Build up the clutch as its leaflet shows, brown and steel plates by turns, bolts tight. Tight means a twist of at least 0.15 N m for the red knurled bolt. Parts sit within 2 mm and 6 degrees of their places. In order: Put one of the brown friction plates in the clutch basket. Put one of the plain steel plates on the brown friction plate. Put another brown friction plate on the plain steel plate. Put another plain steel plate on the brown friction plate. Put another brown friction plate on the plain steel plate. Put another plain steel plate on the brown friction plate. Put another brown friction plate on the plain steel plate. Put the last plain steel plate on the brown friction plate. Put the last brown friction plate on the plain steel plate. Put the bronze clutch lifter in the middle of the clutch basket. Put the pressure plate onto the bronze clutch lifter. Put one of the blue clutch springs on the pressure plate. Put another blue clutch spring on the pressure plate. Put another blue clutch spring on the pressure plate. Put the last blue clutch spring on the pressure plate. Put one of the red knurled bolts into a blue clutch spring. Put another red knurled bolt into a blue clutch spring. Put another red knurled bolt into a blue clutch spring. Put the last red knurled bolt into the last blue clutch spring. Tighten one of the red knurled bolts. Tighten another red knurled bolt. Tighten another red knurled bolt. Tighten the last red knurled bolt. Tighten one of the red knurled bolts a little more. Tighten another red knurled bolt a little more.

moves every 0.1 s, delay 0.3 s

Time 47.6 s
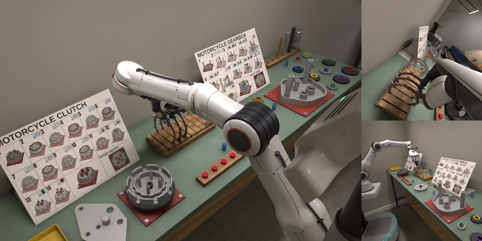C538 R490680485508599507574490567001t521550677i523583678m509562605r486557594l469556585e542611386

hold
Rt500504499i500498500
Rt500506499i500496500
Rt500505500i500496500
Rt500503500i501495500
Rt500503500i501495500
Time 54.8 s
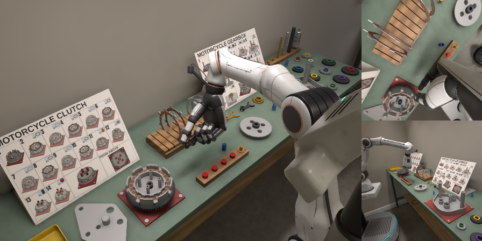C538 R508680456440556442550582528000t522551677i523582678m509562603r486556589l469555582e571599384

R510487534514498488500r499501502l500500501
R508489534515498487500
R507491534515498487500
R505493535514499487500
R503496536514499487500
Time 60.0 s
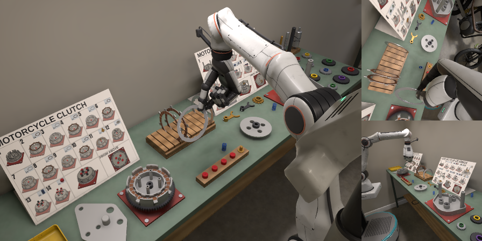C538 R518663469442574467569567528000t521558676i524575678m509564590r486561579l469559573e573597379

R475527460489503516500
R475528462489503516500
R475528464489503515500
R478526466490503514500
R482522470492502512500
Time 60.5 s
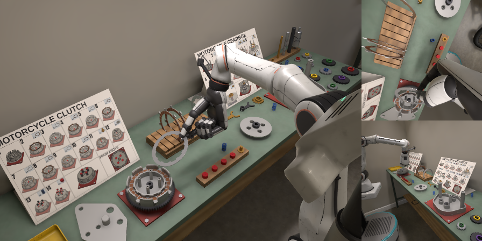C538 R502677448422546458547588508000t521558676i524575678m509564590r486561579l469559573e576595373

R487516477494502509500
R492510485497501505500
R497505492499500502500
R500501496
R501500498499500500500
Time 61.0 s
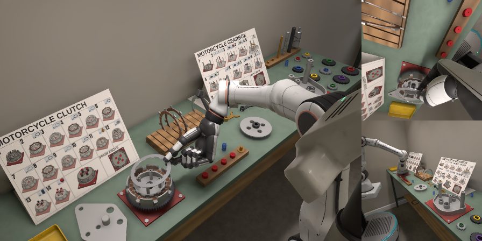C538 R491687433413521456527596493000t521558676i524575678m509564590r486561579l469559573e576595373

hold
hold
hold
R499504500503499499500
R499509500506498498500
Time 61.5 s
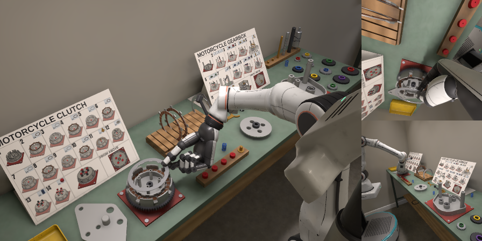C538 R490688431412520456526596492000t521558676i524575678m509564590r486561579l469559573e575595373

R500510499
R501508499502500500500
R501505499
hold
Rt506529487i505472486
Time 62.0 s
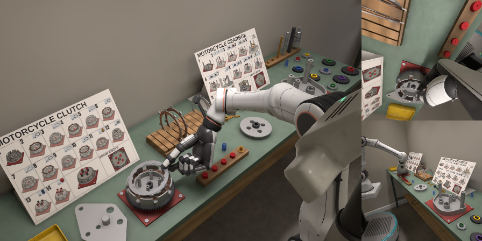C538 R490692431414524455528596498000t521558676i524575678m509564590r486561579l469559573e575595373

hold
hold
R501500499t503515495i502485494
Rt499500500i500499500
Rt500499500i500501500
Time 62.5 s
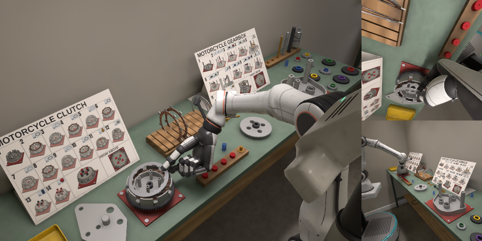C538 R490693431414524456528596498000t522558676i524575677m509564590r486561579l469559573e575595373

Rt500499500i500501500
Rt501499499i500501499
R503498500t501498500i500503500
R510497504t500497500i499504500
R517494508i499504500
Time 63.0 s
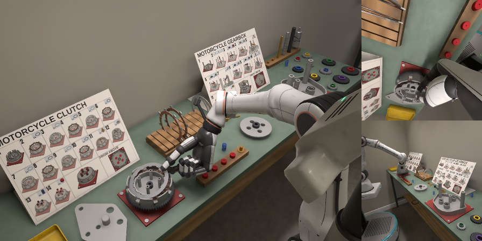C538 R490693431414524456528596498000t521555676i524576678m509564590r486561579l469559573e575595373

R517481512502499498500t500499500
R514469515504498494500t500499500m500498504r500498503l501498503
R508470519508497490500m500497506r500496505l501497504
R502478522510495488500t500498500i499501501m500499510r500497509l501496505
R498482523511495486500m500501507l501499507
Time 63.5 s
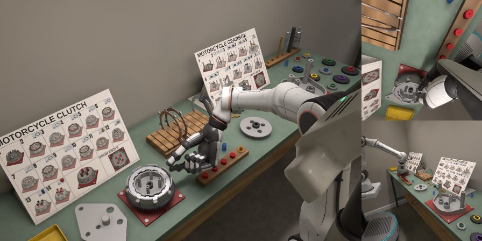C538 R495689434414525456529596499000t521552676i523581677m509564590r486561579l469559573e577594372

R497485523511495486500m500500504l501500505
R497485522512495486500m500500503r500500503l500501504
R497486523512496486500m500500503r500500503l500500503
R497486523512496486500i500501500m500500503r500500503
R498488522512496486500m500500503r500500502
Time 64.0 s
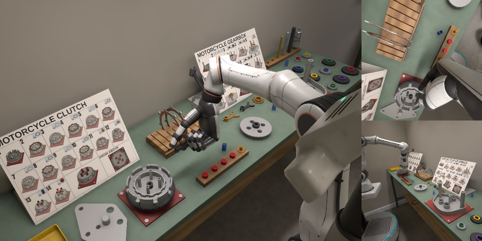C538 R498679446426552457549585518000t521551676i522582678m509562600r486558589l470556581e574594372

R498488522512496486500
R497489522512496486500
R496491521512495486500r500500501
R495492520512495486500
R495493521512496486500
